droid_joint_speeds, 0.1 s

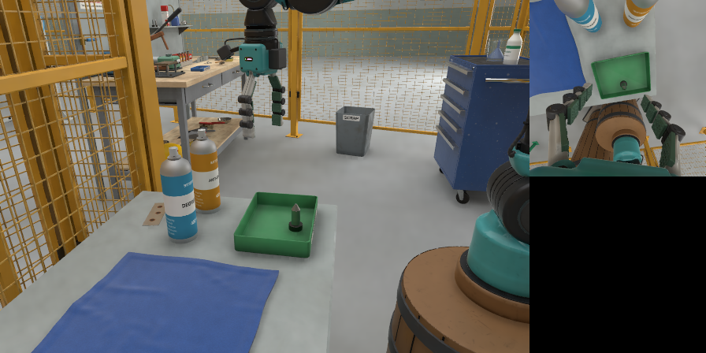R joints -41 3 101 0 90 19, 597 294 1050, 0 -1 -100, 37 -93 1, 91. Camera -43 709 1252, 78 -50 -38, -55 -83 -2

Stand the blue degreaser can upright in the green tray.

[-0.12, 0.37, -0.12, 0.00, 0.02, 0.51, 0.14]
